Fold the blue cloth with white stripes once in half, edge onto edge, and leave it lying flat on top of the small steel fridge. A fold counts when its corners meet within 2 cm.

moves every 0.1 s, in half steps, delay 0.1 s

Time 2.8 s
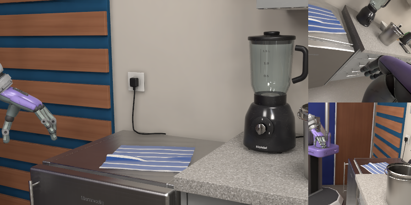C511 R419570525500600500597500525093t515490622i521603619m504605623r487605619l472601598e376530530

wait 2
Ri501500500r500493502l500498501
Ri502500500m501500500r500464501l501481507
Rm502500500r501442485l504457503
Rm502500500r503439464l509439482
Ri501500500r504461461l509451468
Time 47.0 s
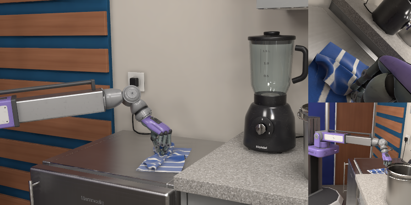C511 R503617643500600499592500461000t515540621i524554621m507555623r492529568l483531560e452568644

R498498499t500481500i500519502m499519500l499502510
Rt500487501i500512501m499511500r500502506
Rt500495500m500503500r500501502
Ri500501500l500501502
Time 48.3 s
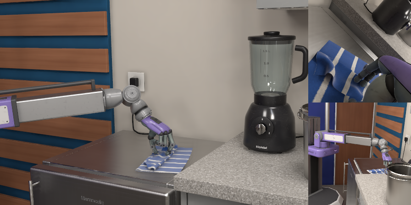C511 R503615644500600500592500462032t515524622i524571623m507571622r492532578l482532570e452566645

R510468525501472498500
R515478534500466500500
R518486541502464501500
R520496548502464501500
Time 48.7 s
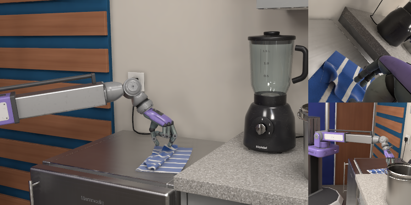C511 R506610650500600500598500479032t515524622i524571623m507571622r492532578l482532570e454562645

R517506550503466499500
R514520542501472498500
R511530528501480498500
R506532511
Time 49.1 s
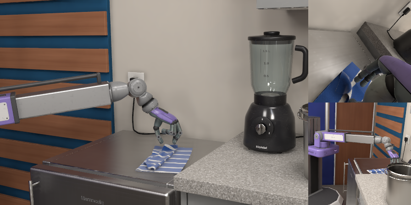C511 R510612659500600500600500500032t515524622i524571623m507571622r492532578l482532570e458565648

R501526498
R498516495
hold
hold
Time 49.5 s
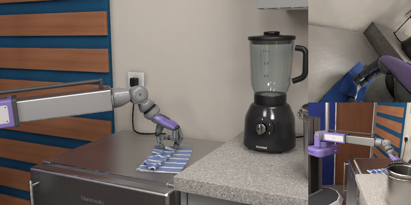C511 R510617659500600500600500503032t515524622i524571623m507571622r492532578l482532570e458569648

hold
Rt500503500i500498500m500497500
R501496498t500505500i500496500m500496500
R503496499m500496500
Rt500504500i500496500m500496500
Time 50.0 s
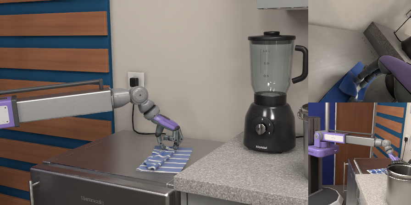C511 R510617659500600500600500503027t515527622i524569623m507569623r492532578l482532570e458569648

R501498498t500504500i500496500m500496500
R501498496t500504500i500496500m500496500
Rt500504500i500496500m500496500
R503498499t500504500i500496499m500496500
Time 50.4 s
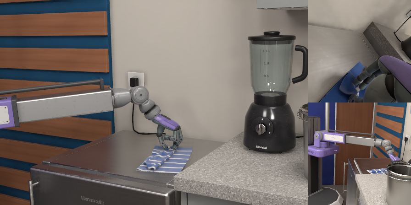C511 R511617659500600500600500503017t515532622i524564623m507564623r492532578l482532570e459568648

Rt500504500i500496499m500496500
R503498499t500504500i500497499m500496500
Rt500504500i500499500m500496500
R501496498t500504500m500495500
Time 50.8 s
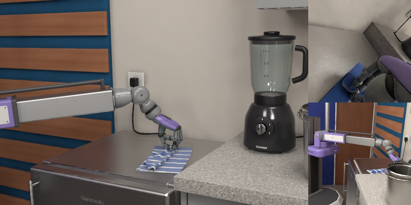C511 R512617659500600500600500503008t515536622i524560622m507559623r492532578l482532570e459568648

R501496498t500504500m500495500
R501498498t499504500m500495500
R501498498t499505500i500499500m500495500
Rm500495500
